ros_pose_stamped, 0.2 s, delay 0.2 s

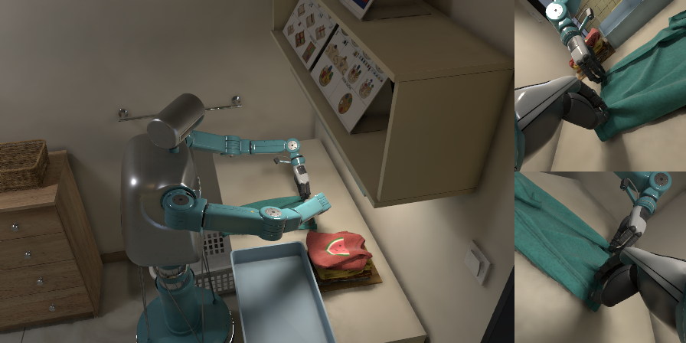R 592 -39 30, 1 7 -100, 14 99 7, 24, tips 15 27 124, 21 66 126, 4 66 125. L 607 110 41, 3 -14 -99, -17 98 -14, 0, tips 16 -42 123, 21 -57 125, 4 -56 124. Base. Camera 116 -1426 1378, 15 79 -60, 98 -21 -3
right_pose: {position: {x: 0.5919, y: -0.0389, z: 0.0300}, orientation: {x: 0.070, y: 0.997, z: 0.034, w: 0.001}}
right_gripper: {position: 0.0243}
right_thumb: {thumb_x: 0.0148, thumb_y: 0.0271, thumb_z: 0.1244}
right_index: {index_x: 0.0213, index_y: 0.0662, index_z: 0.1257}
right_middle: {middle_x: 0.0042, middle_y: 0.0665, middle_z: 0.1253}
left_pose: {position: {x: 0.6066, y: 0.1105, z: 0.0409}, orientation: {x: -0.087, y: 0.994, z: -0.069, w: 0.007}}
left_gripper: {position: 0.0000}
left_thumb: {thumb_x: 0.0161, thumb_y: -0.0419, thumb_z: 0.1225}
left_index: {index_x: 0.0209, index_y: -0.0567, index_z: 0.1249}
left_middle: {middle_x: 0.0044, middle_y: -0.0557, middle_z: 0.1243}
base: {forward: 0.0000, left: 0.0000, turn_left: 0.000}

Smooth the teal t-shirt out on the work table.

right_pose: {position: {x: 0.5923, y: -0.0418, z: 0.0247}, orientation: {x: 0.070, y: 0.997, z: 0.021, w: 0.002}}
right_gripper: {position: 0.0263}
right_thumb: {thumb_x: 0.0149, thumb_y: 0.0258, thumb_z: 0.1245}
right_index: {index_x: 0.0213, index_y: 0.0671, index_z: 0.1257}
right_middle: {middle_x: 0.0042, middle_y: 0.0674, middle_z: 0.1253}
left_pose: {position: {x: 0.6069, y: 0.1029, z: 0.0440}, orientation: {x: -0.087, y: 0.994, z: -0.070, w: 0.007}}
left_thumb: {thumb_x: 0.0169, thumb_y: -0.0525, thumb_z: 0.1183}
left_index: {index_x: 0.0203, index_y: -0.0468, index_z: 0.1209}
left_middle: {middle_x: 0.0047, middle_y: -0.0525, middle_z: 0.1230}
